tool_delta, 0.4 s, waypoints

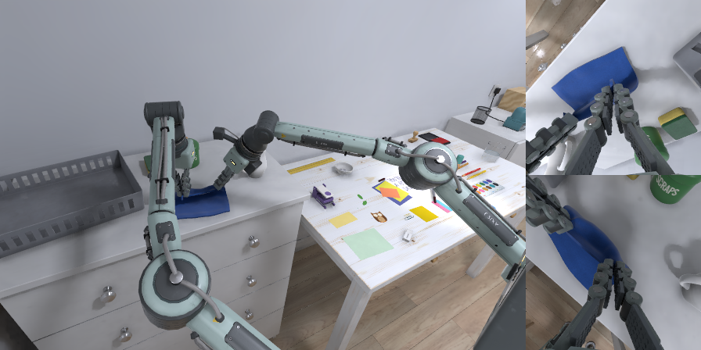R -88 471 637, -46 85 28, 52 0 85, 3. L -181 467 592, 0 97 25, -100 -1 2, 3. Camera 542, 4 57 82, 100 -6 0

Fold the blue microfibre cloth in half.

R492495498500496500501 L509494501501504500497
